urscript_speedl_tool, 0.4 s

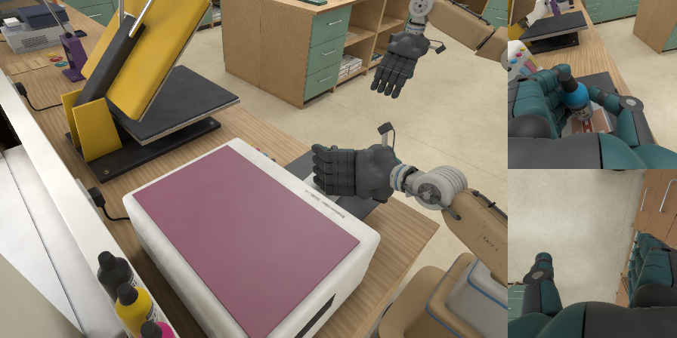R 551 522 1084, 0 100 0, -74 0 -67, 156, tips 0 -96 181, 43 93 184, 14 93 184, -14 93 184, -43 93 184. L 212 516 605, -55 38 75, 83 12 55, 27, tips 0 3 171, 43 -49 184, 14 -49 184, -14 -49 184, -43 -49 184. Camera 635, 0 67 74, 100 0 0

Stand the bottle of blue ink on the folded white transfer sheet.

speedl(in_tool([0.000, 0.000, 0.000, 0.00, 0.00, 0.00]), a=5) # right
rq_move(0) # right
set_thumb([0.000, 0.000, 0.000]) # right
set_index([0.000, 0.000, 0.000]) # right
set_middle([0.000, 0.000, 0.000]) # right
set_ring([0.000, 0.000, 0.000]) # right
set_little([0.000, 0.000, 0.000]) # right
speedl(in_tool([-0.004, -0.001, 0.003, 0.00, 0.00, 0.00]), a=5) # left
rq_move(235) # left
set_thumb([0.000, 0.038, 0.030]) # left
set_index([0.000, -0.013, 0.001]) # left
set_middle([0.000, -0.013, 0.001]) # left
set_ring([0.000, -0.013, 0.001]) # left
set_little([0.000, -0.013, 0.001]) # left
